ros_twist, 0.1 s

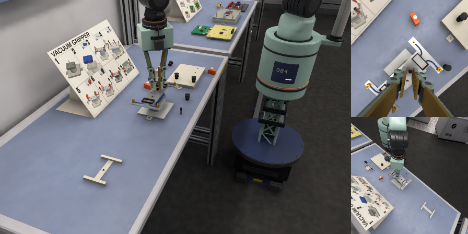R 717 -490 114, 0 0 -100, -63 78 0, 15. Base. Camera 1628 -59 682, -75 -29 -59, -36 93 0

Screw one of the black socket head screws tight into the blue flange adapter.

twist: {linear: {x: 0.000, y: 0.000, z: 0.000}, angular: {x: 0.00, y: 0.00, z: 1.51}}
gripper: {position: 0.015}
cmd_vel: {linear: {x: 0.000, y: 0.000}, angular: {z: 0.00}}
